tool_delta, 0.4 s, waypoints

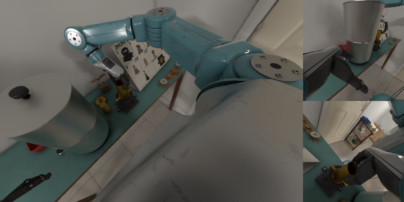R -150 391 345, -1 100 -1, 88 0 -47, 49, tips 15 14 125, 21 79 126, 4 78 125. L -307 416 -74, 58 75 33, 50 0 -87, 96, tips 15 12 123, 21 -106 124, 4 -106 125. Base. Camera 568, 0 85 53, 100 0 0

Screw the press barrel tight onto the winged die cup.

R500500500501501592480t502523495i499484497m500491498 L500500500 B500500500
